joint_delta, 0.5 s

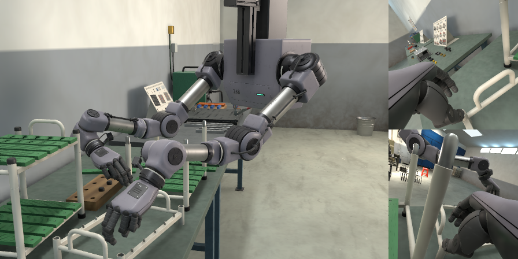R joints 47 0 59 62 -108 -60, 568 -88 110, -31 34 -89, 10 94 33, 34, tips 15 22 124, 23 71 126, 5 71 125, -11 40 66, -27 38 60. L joints 49 -4 50 -10 -54 27, 769 235 112, 19 -15 -97, -94 -32 -14, 34, tips 15 -22 125, 23 -71 125, 5 -71 125, -11 -40 66, -27 -37 59. Torso joints 455. Base. Camera 1183 1029 556, -62 -76 -21, -78 63 0

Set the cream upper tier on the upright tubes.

R504495425478537437499t500500500i500500500m500500500r500500500l500500500 L486504456497557509501t500500500i500500500m500500500r500500500l500500499 B500500500
